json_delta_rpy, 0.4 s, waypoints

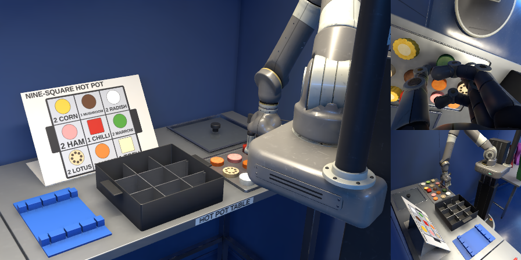R 389 -276 61, 0 6 -100, -9 99 6, 60, tips 0 -71 183, 30 -26 122, 0 13 189, -30 -26 121. Base. Camera -329 878 725, 61 -70 -38, -75 -67 3

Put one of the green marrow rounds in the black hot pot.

{"arm": {"position": {"x": -5.3, "y": -0.7, "z": -20.0}, "rotation": {"roll": -0.1, "pitch": 0.0, "yaw": 0.0}, "grip": 0.37, "thumb": {"thumb_x": 0.0, "thumb_y": 2.9, "thumb_z": 1.3}, "index": {"index_x": 0.0, "index_y": -0.1, "index_z": -0.6}, "middle": {"middle_x": 0.0, "middle_y": -0.4, "middle_z": -0.1}, "ring": {"ring_x": 0.0, "ring_y": -0.1, "ring_z": -0.6}}}
